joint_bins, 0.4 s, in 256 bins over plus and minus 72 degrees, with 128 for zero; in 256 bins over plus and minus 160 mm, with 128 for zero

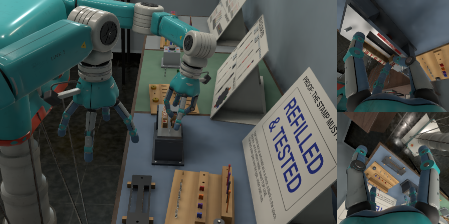R joints 78 87 -52 126 112 -99 -29, 340 -319 251, 0 0 -100, 0 100 0, 126, tips 0 -73 123, 72 0 123, 0 72 123, -72 0 123. L joints 85 21 -67 66 -83 95 66, 477 21 117, -23 -9 -97, 97 7 -24, 7, tips 0 10 123, 76 0 121, 0 -11 123, -78 0 121. Torso joints 455. Base. Camera 516 -965 678, -5 87 -49, 100 9 5

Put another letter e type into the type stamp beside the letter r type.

128 128 128 128 128 128 128 255 128 128 128 128 128 128 128 128 128 128 128 128 128 127 127 127 126 126 127 0 128 128 128 128 128 128 128 128 128 128 128 128 128 128 128 128
